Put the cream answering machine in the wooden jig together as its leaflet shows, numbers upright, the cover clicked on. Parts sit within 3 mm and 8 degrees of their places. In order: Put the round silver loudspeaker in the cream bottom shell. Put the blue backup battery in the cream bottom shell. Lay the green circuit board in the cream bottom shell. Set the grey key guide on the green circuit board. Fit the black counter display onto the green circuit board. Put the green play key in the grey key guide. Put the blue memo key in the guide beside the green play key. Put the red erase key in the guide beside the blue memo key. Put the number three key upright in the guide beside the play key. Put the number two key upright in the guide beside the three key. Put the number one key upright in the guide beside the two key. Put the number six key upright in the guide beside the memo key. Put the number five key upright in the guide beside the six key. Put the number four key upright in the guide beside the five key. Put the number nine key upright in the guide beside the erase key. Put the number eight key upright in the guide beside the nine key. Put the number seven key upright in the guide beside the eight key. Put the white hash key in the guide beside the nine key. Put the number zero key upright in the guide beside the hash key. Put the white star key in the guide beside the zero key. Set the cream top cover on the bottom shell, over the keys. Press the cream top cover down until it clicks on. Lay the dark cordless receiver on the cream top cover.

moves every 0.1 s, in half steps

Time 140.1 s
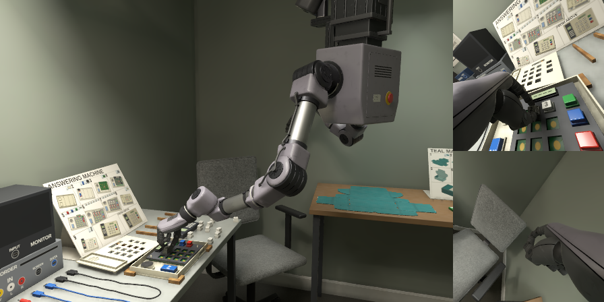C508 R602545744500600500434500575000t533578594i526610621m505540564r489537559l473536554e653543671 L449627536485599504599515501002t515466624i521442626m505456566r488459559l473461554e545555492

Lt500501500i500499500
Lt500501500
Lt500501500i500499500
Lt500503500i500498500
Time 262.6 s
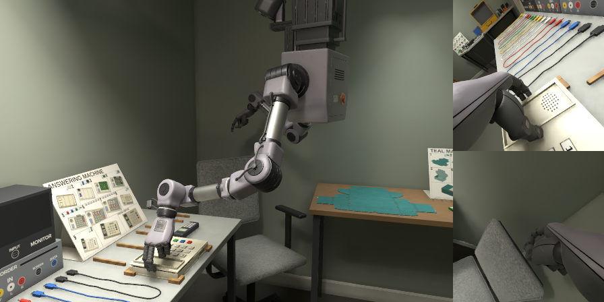C508 R524545759500600500417500555000t533578594i526610621m505540564r489537559l473536554e593543702 L446626509505599512531487594064t515494625i524415625m505415625r488458556l472460551e529555504

Lt500499500i500499500m500499500
Lt500501500i500499500m500499500
Lt500504500i500495500m500495500
Lt500507500i501492500m500492500r500502505l500501504
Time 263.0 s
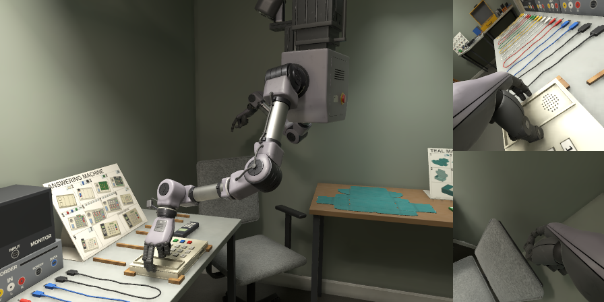C508 R524545759500600500417500555000t533578594i526610621m505540564r489537559l473536554e593543702 L446626509505599512531487594067t515495625i524413625m505413625r488458556l472460551e529555503

Lt500505500r500502506
Li500497500r500502508l500501504
L500502500m500499500l500501504
L500506500r500500504l500501504
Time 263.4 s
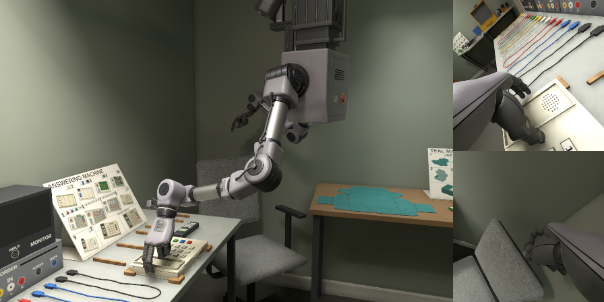C508 R524545759500600500417500555000t533578594i526610621m505540564r489537559l473536554e593543702 L446626509505599512531487594078t515500625i525407626m505406625r489460564l473461556e529555503

L500508500
L500510500l500501502
L500510500
L500510500t500499500
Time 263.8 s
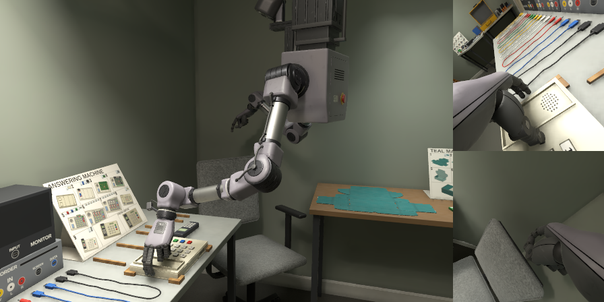C508 R524545759500600500417500555000t533578594i526610621m505540564r489537559l473536554e593543702 L446628509505599512531487594079t515501624i525407626m505406625r489460566l473463559e529555505

L503510501
Lt501497500
L503508503498500501500
hold
Lt502496501
hold
Lt502495501
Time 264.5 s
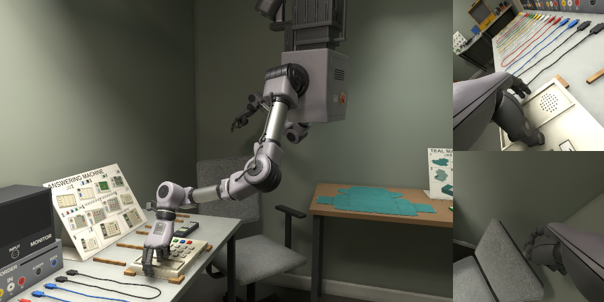C508 R524545759500600500417500555000t533578594i526610621m505540564r489537559l473536554e593543702 L446628509505599513532486594080t514502624i525407626m505406625r489460566l473463559e529555504

L503500501t503495501
L503484501
L502468499
L499462498t500499500
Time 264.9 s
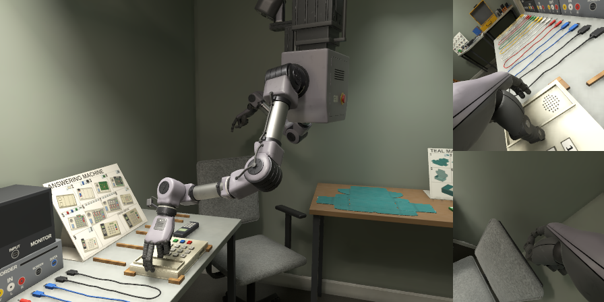C508 R524545759500600500417500555000t533578594i526610621m505540564r489537559l473536554e593543702 L446624509504599512532487594075t517497625i525407626m505406625r489460566l473463559e529554502

L500472500t499502500
hold
L500498500
hold
hold
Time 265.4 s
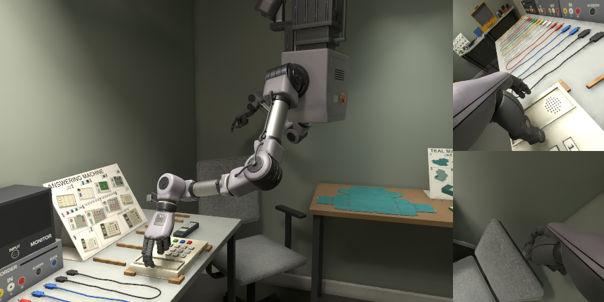C508 R524545759500600500417500555000t533578594i526610621m505540564r489537559l473536554e593543702 L446621509504599512532487594077t516499625i525407626m505406625r489460566l473463559e529552500

hold
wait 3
L502490518500510500500i500501500m500502500
L506482540498522501500t499497500i500504500m500505500
L510488558498530501500t499494500i500505500
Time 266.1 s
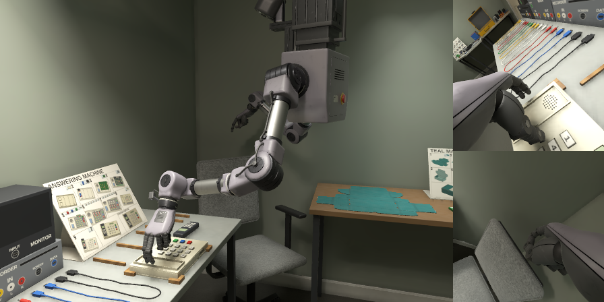C508 R524545759500600500417500555000t533578594i526610621m505540564r489537559l473536554e593543702 L447619512505599511539488591076t515499625i525408626m505408625r489460566l473463559e530553501

L511496568498536501500t500492500m500505500
L509500573499540503500t500498500i500505500m500505500
L509500573497540503500t500498500
L512500574497540503500i500501500m500501500
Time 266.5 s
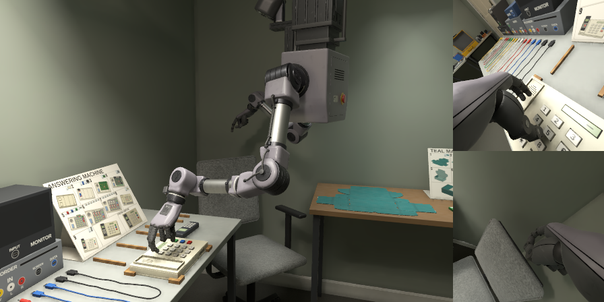C508 R524545759500600500417500555000t533578594i526610621m505540564r489537559l473536554e593543702 L449619527506600507563490577064t515493625i524414625m505414625r489460566l473463559e537560509

L512502574499538503500t500490499i500504500m500504499r500500498l500500499
L511502573499540503500t500500499i500501500m500501500r500500501l500499500
L512500574499540503500t500500499i500502500m500501500r500500501
L512500574499540503500i500499500m500498500r500500501l500500501
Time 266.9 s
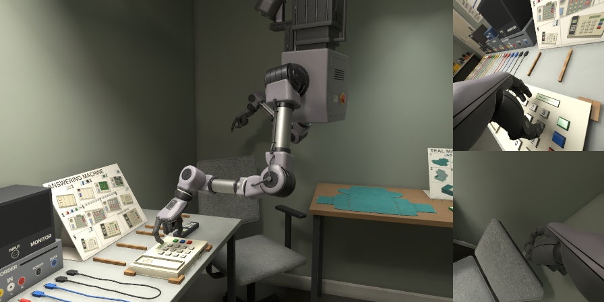C508 R524545759500600500417500555000t533578594i526610621m505540564r489537559l473536554e593543702 L451619543506600504582493556059t515490624i524416625m505416625r489460566l473462559e543565519

L512500574501540502500t500501500m500499500
L511500573501540502500
L511500573499538504500
L511500573499538504500
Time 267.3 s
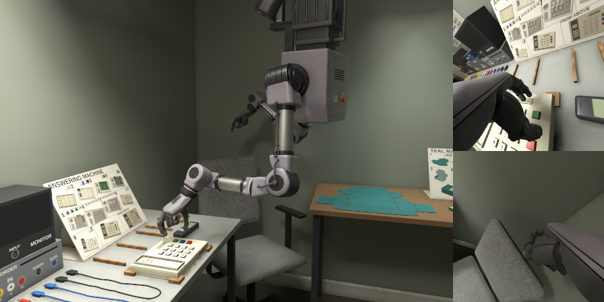C508 R524545759500600500417500555000t533578594i526610621m505540564r489537559l473536554e593543702 L454619558505600501595495530061t515491624i524416625m505415625r489460566l473462560e549568529

L511502573501540502500
L510500571501538502500
L511500573501538504500
L513500574501540504500
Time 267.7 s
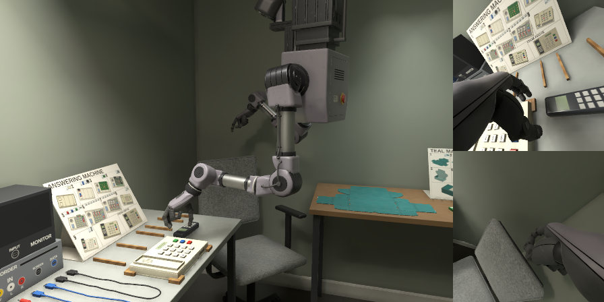C508 R524545759500600500417500555000t533578594i526610621m505540564r489537559l473536554e593543702 L456619574503600499600497501061t515491624i524416625m505415625r489460566l473462560e553570540

L513500572501540504500
L510502571501538502500
L511508568503538501500
L509524556503530501500
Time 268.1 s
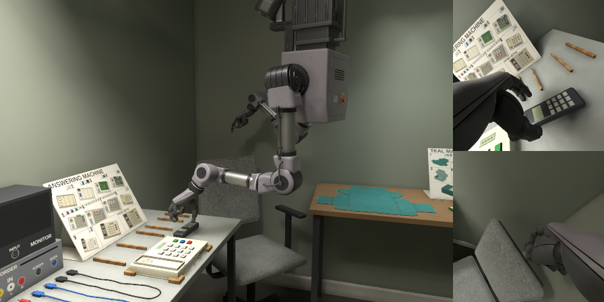C508 R524545759500600500417500555000t533578594i526610621m505540564r489537559l473536554e593543702 L458619589501600499596499472061t515491624i524416625m505415625r489460566l473462560e555570549

L506536536501520502500
L504526518501510502500
L502510506
hold
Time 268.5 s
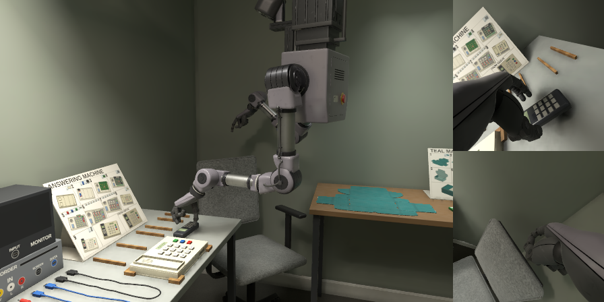C508 R524545759500600500417500555000t533578594i526610621m505540564r489537559l473536554e593543702 L459624594500600500593500463061t515491624i524416625m505415625r489460566l473462560e555570552

hold
hold
hold
hold
L500514500
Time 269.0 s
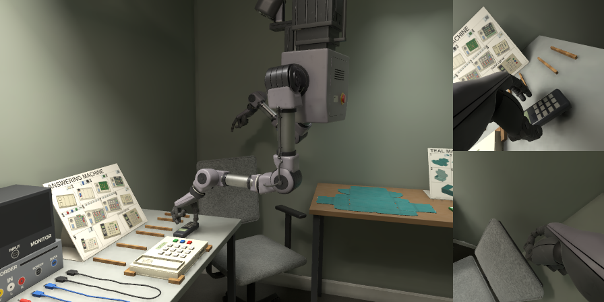C508 R524545759500600500417500555000t533578594i526610621m505540564r489537559l473536554e593543702 L459624594500600500593500464061t515491624i524416625m505415625r489460566l473462560e555570552

L497528499502500499500
L499532498
L500526500
L501516502
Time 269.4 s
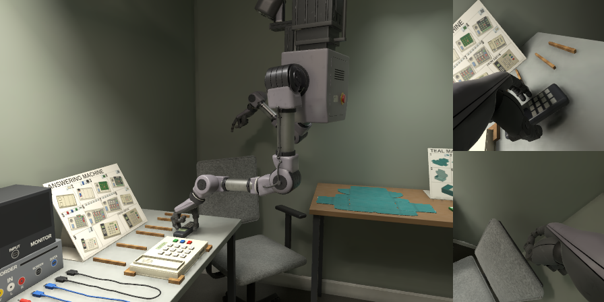C508 R524545759500600500417500555000t533578594i526610621m505540564r489537559l473536554e593543702 L459631594500600500593500463061t515491624i524416625m505415625r489460566l473462560e554570551

L500506500
hold
L500500500t500497500i500501500m500502500
Lt500494500i500505500m500505500
hold
